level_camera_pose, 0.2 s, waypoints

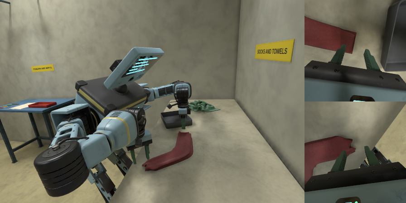R -90 430 586, 1 100 2, -92 2 -38, 52. L 161 429 882, -1 100 -6, 21 6 98, 52. Base. Camera 1326, -3 28 96, 100 9 0
R477608397501600502408502462052 L540607471499600494521506598052 B500500500

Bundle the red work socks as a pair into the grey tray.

R482606398505600503408506462052 L540606466499600495521506598052
